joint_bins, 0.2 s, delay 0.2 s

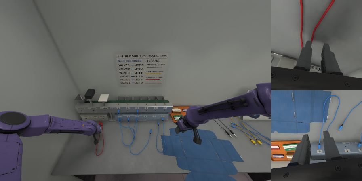R joints 158 12 -3 129 -16 -23 7, 426 -274 243, 17 3 -99, -18 98 0, 30. L joints 105 42 27 100 -112 -38 108, 519 325 44, 34 11 -93, -32 95 0, 24. Torso joints 839. Base. Head 0 38. Camera 136 0 788, 79 0 -62, 0 -100 0

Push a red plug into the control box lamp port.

128 128 128 128 128 128 128 82 121 121 134 106 172 130 82 37 128 128 128 128 128 128
